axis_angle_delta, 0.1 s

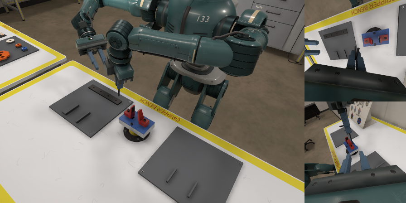R 398 -204 1020, 34 80 -50, 92 -39 0, 25. L 439 -68 1020, -11 -24 -96, 43 86 -26, 4. Base. Camera 825 345 1459, -60 -42 -68, -59 80 3

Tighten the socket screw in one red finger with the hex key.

right position: 0.0 0.0 0.0
left position: -0.3 0.6 -0.4; rotation: 0.87 -0.43 -0.23 5.7; gripper: 0.0
